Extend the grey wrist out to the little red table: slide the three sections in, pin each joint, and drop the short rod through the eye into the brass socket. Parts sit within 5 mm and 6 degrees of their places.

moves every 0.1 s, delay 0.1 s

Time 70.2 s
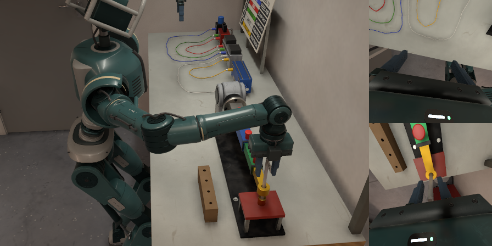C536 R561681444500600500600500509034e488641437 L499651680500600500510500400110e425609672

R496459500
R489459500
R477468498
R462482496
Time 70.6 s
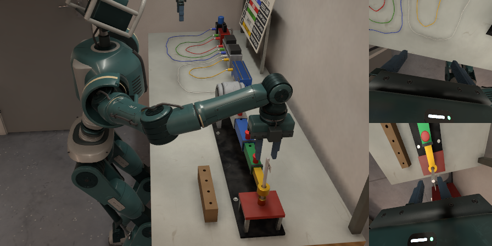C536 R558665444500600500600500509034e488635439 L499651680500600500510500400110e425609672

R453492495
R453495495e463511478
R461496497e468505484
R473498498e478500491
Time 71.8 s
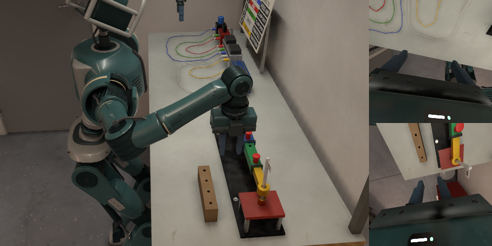C536 R534660442500600500600500509034e468638427 L499651680500600500510500400110e425609672

hold
hold
hold
hold
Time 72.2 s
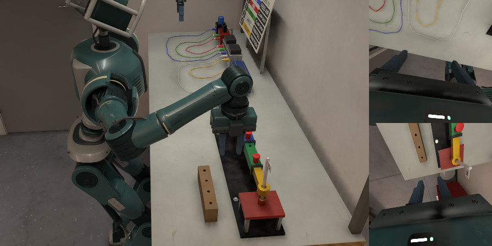C536 R534660442500600500600500509034e468638427 L499651680500600500510500400110e425609672

done
